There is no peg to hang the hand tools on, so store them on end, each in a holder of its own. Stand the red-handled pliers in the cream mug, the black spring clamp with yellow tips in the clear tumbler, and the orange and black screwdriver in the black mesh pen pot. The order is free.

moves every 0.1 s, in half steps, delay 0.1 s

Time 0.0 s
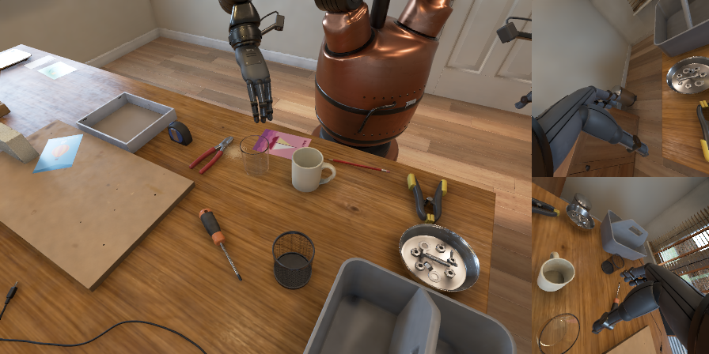C547 R494587386500600500525500403081t513490603i518589604m503590605r489590602e511493463 L620582357500600500475500597081t513510603i518411604m503411605r489410602e621503451

hold
Rt500499500i500502500
Rt500493497i500508496m500505498r500502499
Rt500486493i500515492m500511494r500508496
Rt499483489i500519487m500517488r500512493
Rt500485488i500515489m500513490r500518487
Rt499492492i500509491m500509492r500513490
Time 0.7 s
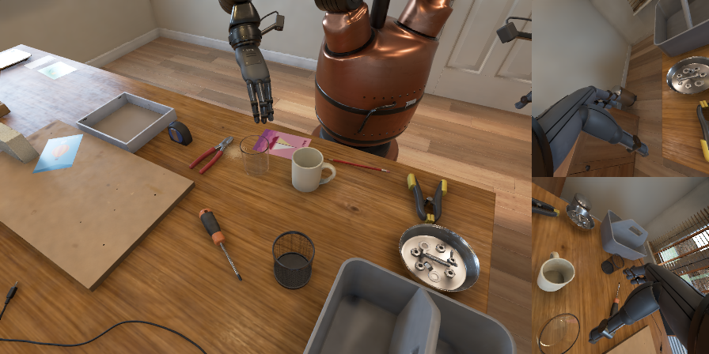C547 R494587386500600500525500403081t512478598i518601599m503600600r489597599e511493463 L620582357500600500475500597081t513510603i518411604m503411605r489410602e621503451

Rt501496496m500506495r500509493
Rt500499498
hold
R508502501500498500500
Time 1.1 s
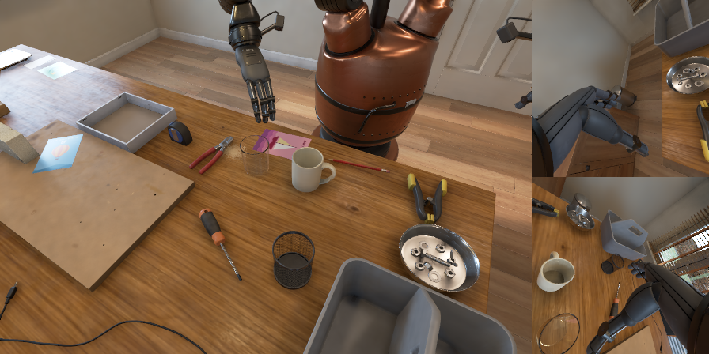C547 R494587386500600500525500403081t513469589i518610590m503610591r489611588e511493463 L620582357500600500475500597081t513510603i518411604m503411605r489410602e621503451

R520506499500494500500t500500501i500499501m500499501r500499500
R544516497500488500500
R570528495500480500500t500501501r500499501
R589534491500474500500t500502501
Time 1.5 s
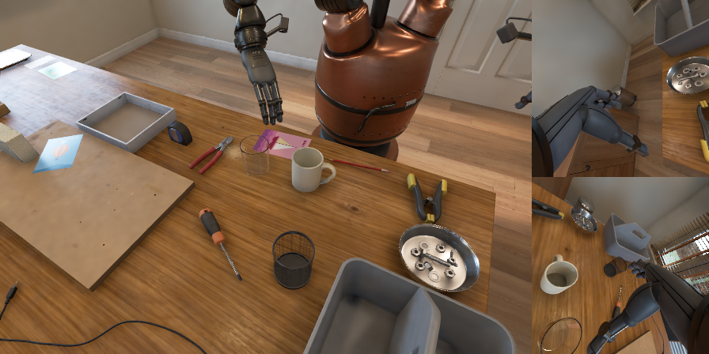C547 R499589386500600500530500404081t512469590i518609590m503610591r489610588e511493462 L620582357500600500475500597081t513510603i518411604m503411605r489410602e621503451

R599540488500474500500t500505503i500498501m500499500r500499501
R605544488500472500500t500501501i500499501
R607544489500472500500t500504503i500497502m500498501r500498501
R606544491500472500500t500499500i500500501m500501500r500499501
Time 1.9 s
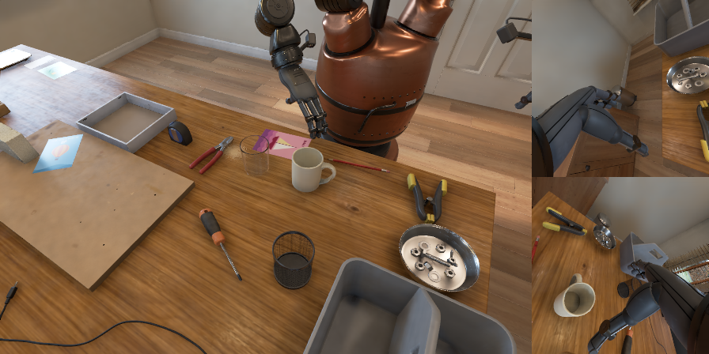C547 R523599383500600500550500414081t512472592i518608591m503609592r489609589e509497454 L620582357500600500475500597081t513510603i518411604m503411605r489410602e621503451

R602542490500472500500t500505504i500497502m500499501r500498501
R602542491500472500500t500499500i500499501m500501500r500499501
R603544492498472499500t500506504i500495503m500498502r500499501
R602544491498472499500t500499499i500499501m500500501r500499501
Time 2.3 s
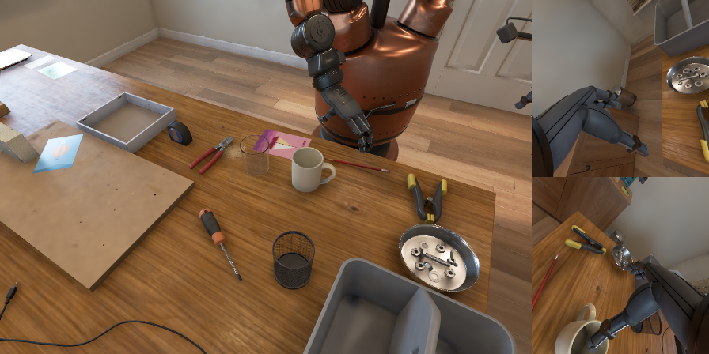C547 R545609381499600500568501426081t512475594i518606593m503608592r489607591e508506442 L620582357500600500475500597081t513510603i518411604m503411605r489410602e621503451

R600544491500472500500t500505503i500496503m500497502r500498501
R599542493500472500500t500498499i500500501m500499500r500499501
R598540494500472500500t500504503i500497502m500498501r500499501
R598540496500472500500t500498499i500500499r500499501
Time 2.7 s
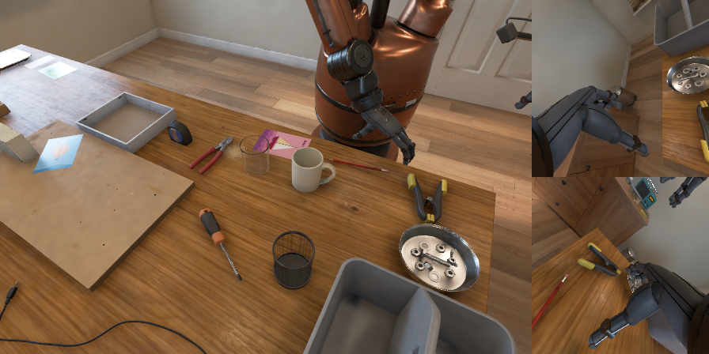C547 R565617379500600500580500440081t513477596i517603596m503606594r490606592e513513430 L620582357500600500475500597081t513510603i518411604m503411605r489410602e621503451

R602542496500472500500t500498499m500500501
R601542493500474500500t500498499i500501500m500501500r500499501
R595538491498476499500t500503502i500498502m500499500
R576528492499480497500t500502501i500501500
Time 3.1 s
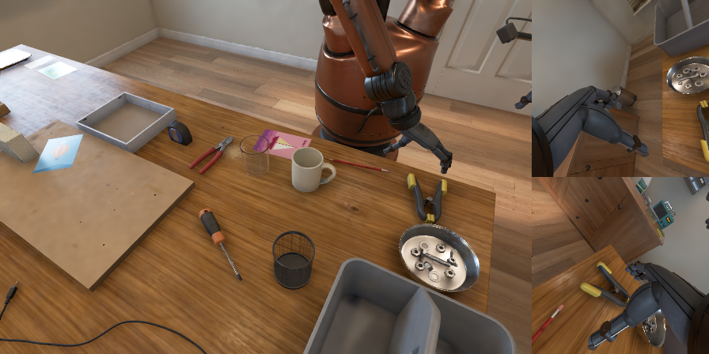C547 R586627378499600500591501458081t513476595i518603595m503606594r490605593e526521417 L620582357500600500475500597081t513510603i518411604m503411605r489410602e621503451

R549516495500486500500t500499499m500498502 L499498502
R526506499500492500500
R510502502
hold
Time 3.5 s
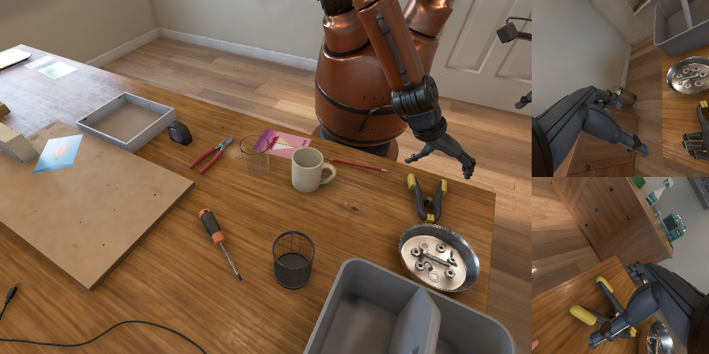C547 R598631376500600500595500469081t513476595i518603595m503605596r490605593e536526412 L620582357500600500475500597081t513510603i518411604m503411605r489410602e621503451

hold
hold
R500502500
R498516499
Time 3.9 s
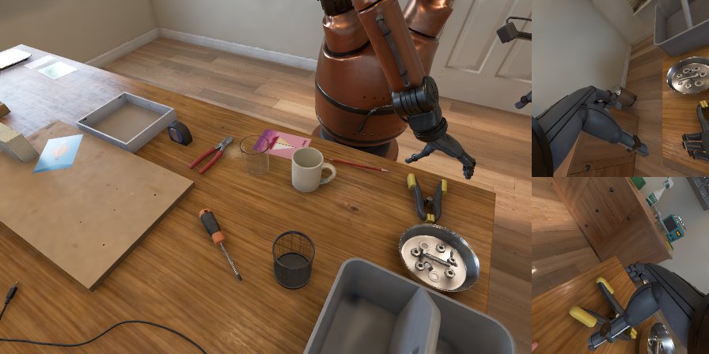C547 R599631376500600500595500469081t513475595i518604595m503604596r490605593e536527412 L620582357500600500475500597081t513510603i518411604m503411605r489410602e621503451

R496534499
R494552498
R495562496t500503502i500494504m500495504r500495504
R497552497t500505503
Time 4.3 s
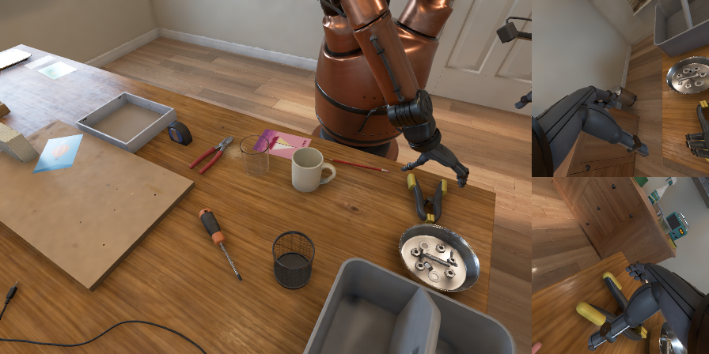C547 R598642376500600500595500469081t512476595i518603596m503603597r490604594e534536409 L620582357500600500475500597081t513510603i518411604m503411605r489410602e621503451

R499534502t500504503m500494504r500494504
R501514503
Rt500501501
Rt500502501
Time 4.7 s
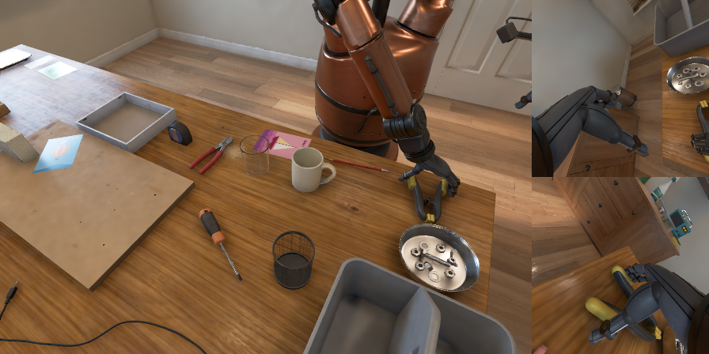C547 R598646376500600500595500469081t512480598i517598599m503598601r490598598e533541408 L620582357500600500475500597081t513510603i518411604m503411605r489410602e621503451

Rt500502500i500497501m500498500
Rt500499500i500494504m500494504r500493504
R499500502t500510505i500490506m500488504r500487504
Ri500489505m500488503r500487503
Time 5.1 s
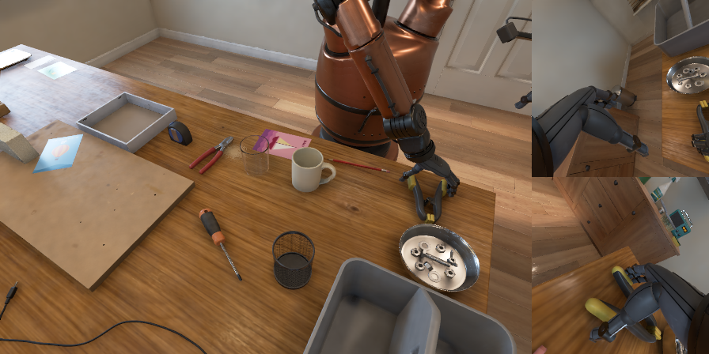C547 R598646376500600500595500469081t512481599i517594601m503594603r490595600e533541408 L620582357500600500475500597081t513510603i518411604m503411605r489410602e621503451

Rt500511505i500487503m500488501r500489501
Rt500512502i500490501m500487500r500487501
Rt500510501i500488500m500487500r500487500
Rt501499500i500499501m500500501r500496500
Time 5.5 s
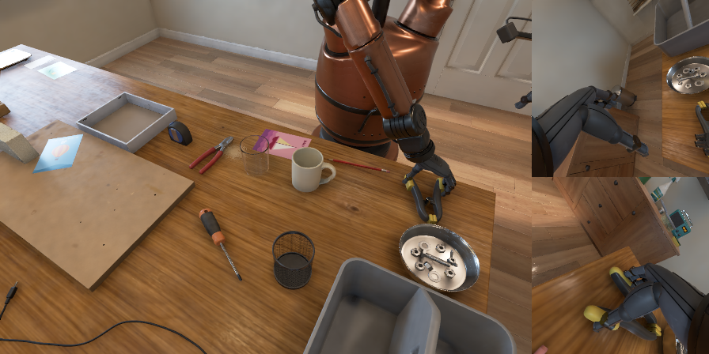C547 R598646376500600500595500469076t512492604i517582605m503580605r490578602e533541408 L620582357500600500475500597081t513510603i518411604m503411605r489410602e621503451

Rt500512503i500494501m500499500
Rt500526504i500488502m500496500r500499500
Rt500535503i500482501m500492500r500497500
Rm500491500r500495500
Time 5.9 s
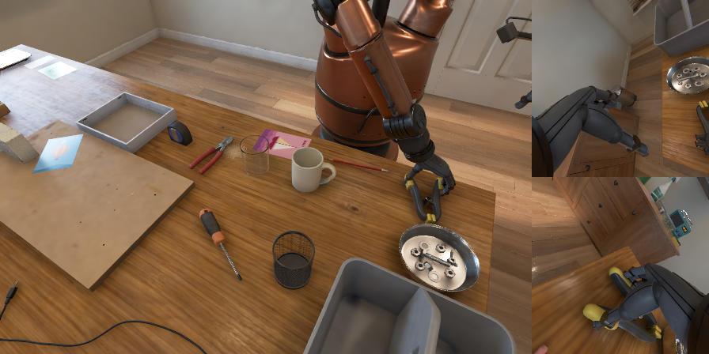C547 R598646376500600500595500469066t513499606i518578606m503578605r490577602e533541408 L620582357500600500475500597081t513510603i518411604m503411605r489410602e621503451

Rt500528500i500480499m500488499r500493500
R501496498505500498500m500488498r500492500
R501488498510500495500t500523499i499483498r500492500e519484501
R500478494517500494500t500524497i499485498m501490498r500493500e533474502
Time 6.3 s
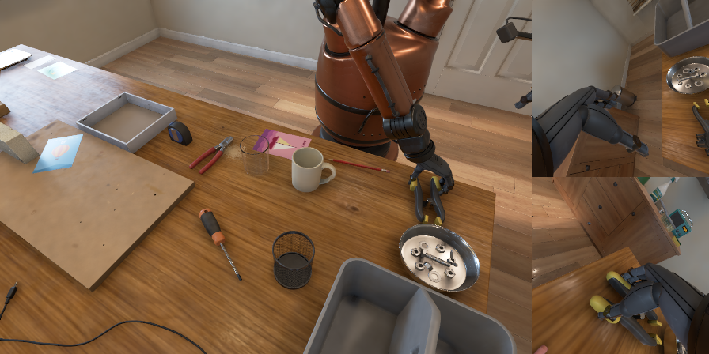C547 R598645376501600504595500469052t512506607i518570606m503571605r489572602e535539408 L620582357500600500475500597081t513510603i518411604m503411605r489410602e621503451

R498466489527500491500t500525497r500493500e540472502
R497460486533500491500t500525496i500486498m501491499
R495458485534500489500t500526496i500486498m500491499r501493499
R493460485534500489500
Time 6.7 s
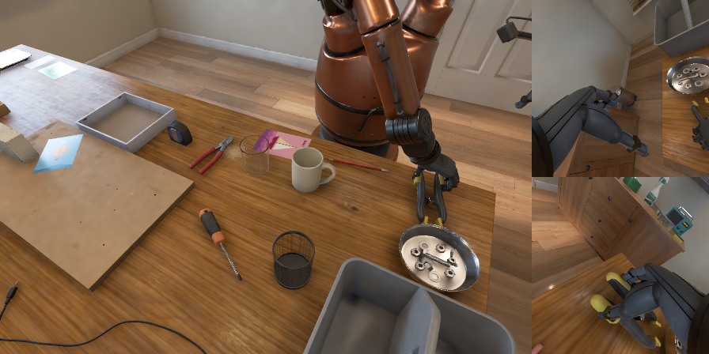C547 R598637374509596526595500469050t513506606i517568606m504569605r489570602e543535408 L620582357500600500475500597081t513510603i518411604m503411605r489410602e621502451

R492458482534500489500
R490448486530502490500
R485434490524506492500
R475418497520514493500
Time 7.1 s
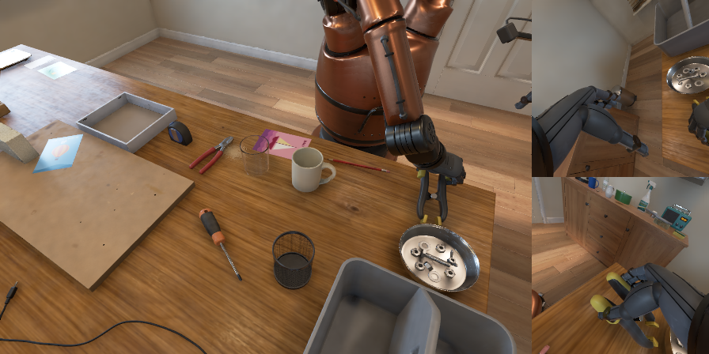C547 R596628372515588545595500468050t513506606i517568606m503569605r490570602e544537407 L620582357500600500475500597081t513510603i518411604m503411605r489410602e621502451

R467406502517522494500
R461404507515526493500
R460406509516528491500t499527496r500494500
R459406512517528489500
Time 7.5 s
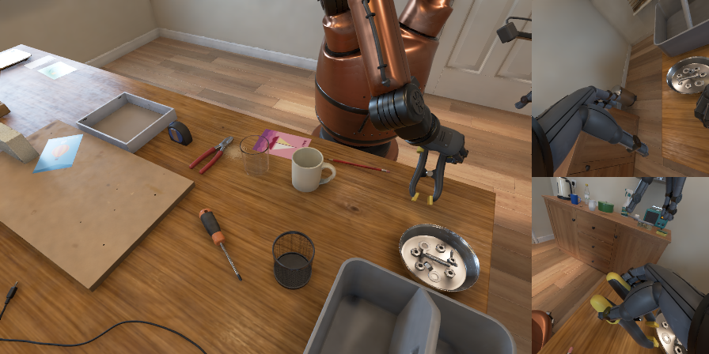C547 R588605373530579553587500450050t513506606i517568606m503569605r490570602e535522415 L620582357500600500475500597081t513510603i518411604m503411605r489410602e621502451

R453408516517530489500e464436550
R441424520517530489500
R426448521515528489500
R407472520514528486500
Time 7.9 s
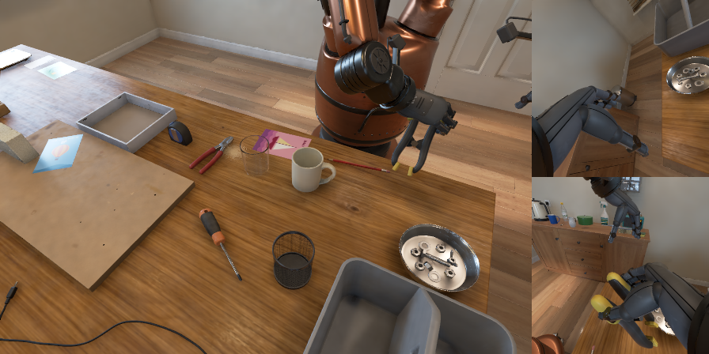C547 R578590376546571553575500434050t513506606i517568606m503569605r489570602e529512423 L620582357500600500475500597081t513510603i518411604m503411605r489410602e621503451

R393488522514530486500
R390498525514530486500
R393502528512528485500t498527496r501494499
R394504531511528483500
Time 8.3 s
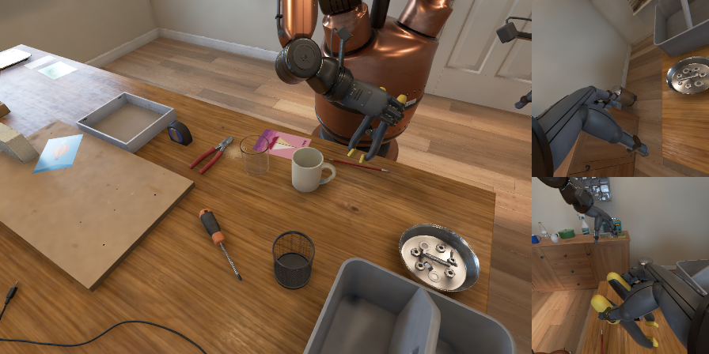C547 R553587382567558546556500417050t512506606i517568606m503569605r489570602e514509433 L620582357500600500475500597081t513510603i518411604m503411605r489410602e621503451

R396504531509530482500
R392504530508530484500
R388504530508530484500
R392502532507528481500
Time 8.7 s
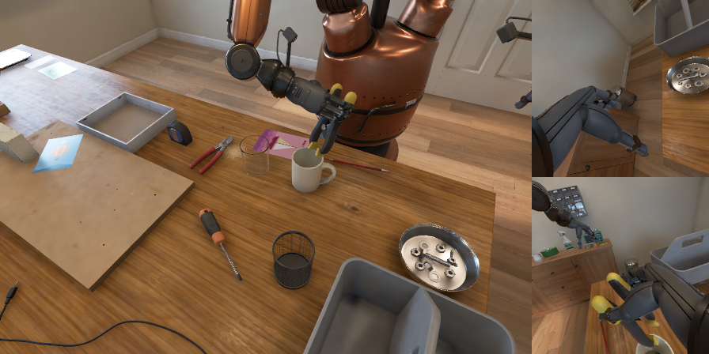C547 R533588387581547534539500408050t511506605i517568606m503569605r490570602e507510437 L620582357500600500475500597081t513510603i518411604m503411605r489410602e621503451

R397502534507528481500
R397506534505530481500
R396510531505530482500
R403510530503528482500
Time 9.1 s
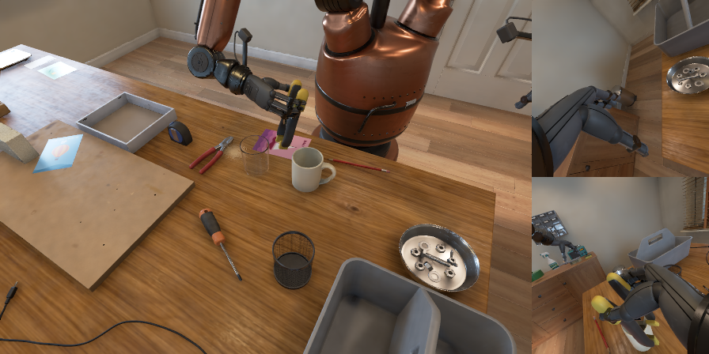C547 R507589394594532514514500401050t511506605i517568606m503569605r490570602e495517443 L620582357500600500475500597081t513510603i518411604m503411605r489410602e621503451

R417510528502524484500
R440508524501518487500
R462504516501512492500t501526496
R482502508
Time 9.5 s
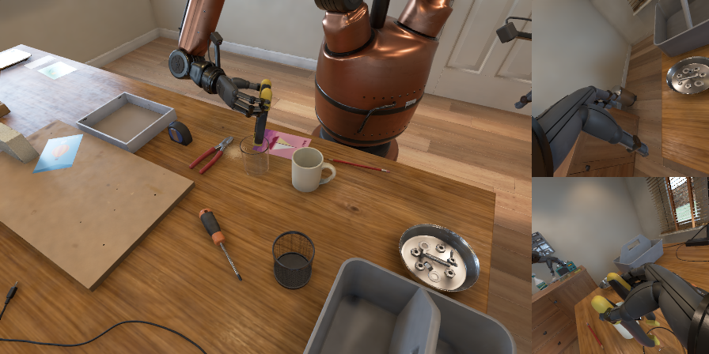C547 R493590399597523500500500400050t511506605i517568606m503569605r490570602e488523446 L620582357500600500475500597081t513510603i518411604m503411605r489410602e621503451

R495500502
hold
hold
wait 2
R500510500
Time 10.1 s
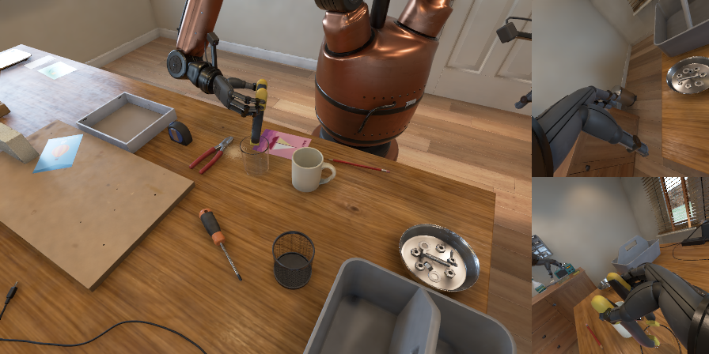C547 R493590399597522500500501400050t511506605i517568606m503569605r490570602e488524446 L620582357500600500475500597081t513510603i518411604m503411605r489410602e621503451

R497524501
R495542502e490534486
R494558504
R495570502
